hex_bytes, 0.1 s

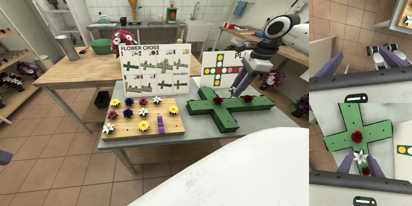R 400 329 397, 0 100 0, 30 0 96, 48. L -401 252 39, 0 100 0, 90 0 44, 128. Base. Head -26 46. Camera 427, 0 73 69, 100 0 0

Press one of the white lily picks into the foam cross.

8007FF86E800800800B2D800800800800800800000800800800800800
